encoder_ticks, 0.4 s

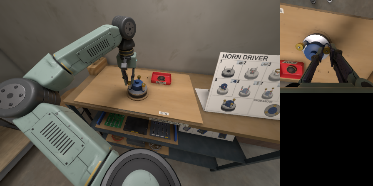R joints -65 108 67 105 65 106 136, 653 66 119, 0 0 -100, 5 100 0, 20. Torso joints 553. Base. Camera 237 1 435, 71 1 -70, 2 -100 0
1304,3280,2806,3239,2791,3259,3598,20,553,0,0,2048

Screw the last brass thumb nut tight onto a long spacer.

1314,3251,2789,3245,2814,3285,3792,35,553,0,0,2048
